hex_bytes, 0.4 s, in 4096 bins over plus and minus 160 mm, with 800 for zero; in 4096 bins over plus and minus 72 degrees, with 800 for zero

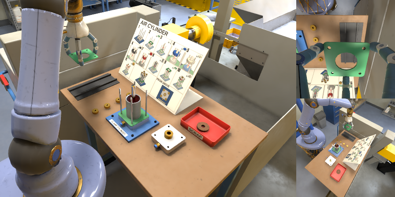R -265 449 822, 0 100 1, -18 -1 98, 105, tips 0 -59 147, 55 31 146, -51 31 147. Base. Camera 646, 2 64 77, 100 -3 0

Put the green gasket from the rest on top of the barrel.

69262A71B8008008005D5800800800800800800800800800800800800
